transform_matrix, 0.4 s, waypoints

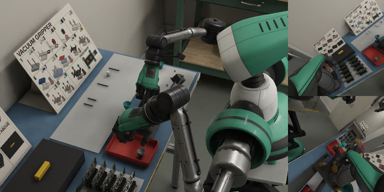R 438 -18 107, 16 3 -99, -25 97 -1, 27, tips 16 27 124, 23 69 125, 6 69 125, -10 40 62, -21 40 56. L 321 400 350, 0 0 -100, -100 0 0, 34, tips 15 -23 124, 24 -71 125, 7 -71 125, -10 -40 66, -21 -39 60. Base. Camera 28 1088 1169, 27 -70 -66, -93 -37 0
right matrix: -0.954 -0.253 0.160 0.438 -0.251 0.967 0.033 -0.018 -0.164 -0.008 -0.986 0.107; gripper: 0.027; thumb: 0.016 0.027 0.124; index: 0.023 0.069 0.125; middle: 0.006 0.069 0.125; ring: -0.010 0.040 0.062; little: -0.021 0.040 0.056
left matrix: -0.001 -1.000 0.000 0.321 -1.000 0.001 0.000 0.400 0.000 0.000 -1.000 0.350; gripper: 0.034; thumb: 0.015 -0.023 0.124; index: 0.024 -0.071 0.125; middle: 0.007 -0.071 0.125; ring: -0.010 -0.040 0.066; little: -0.021 -0.039 0.060
base: 0.000 0.000 0.000

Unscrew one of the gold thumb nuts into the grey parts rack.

right matrix: -0.894 0.421 0.150 0.437 0.414 0.907 -0.075 -0.017 -0.168 -0.005 -0.986 0.107; gripper: 0.021; thumb: 0.015 0.030 0.125; index: 0.023 0.066 0.126; middle: 0.006 0.065 0.125; ring: -0.010 0.040 0.065; little: -0.021 0.039 0.060
left matrix: -0.001 -1.000 -0.001 0.321 -1.000 0.001 0.000 0.400 0.000 0.001 -1.000 0.350; gripper: 0.033; thumb: 0.015 -0.022 0.124; index: 0.024 -0.071 0.126; ring: -0.011 -0.040 0.066
